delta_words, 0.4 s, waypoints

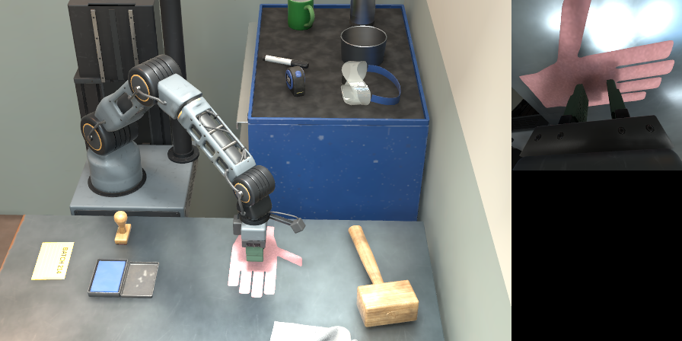R -25 1264 1399, 0 100 0, -7 0 -100, 33. Camera 2098, -1 59 80, 100 2 0

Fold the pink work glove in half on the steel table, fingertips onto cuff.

R right 1 down 19 away 2 tipaway 0
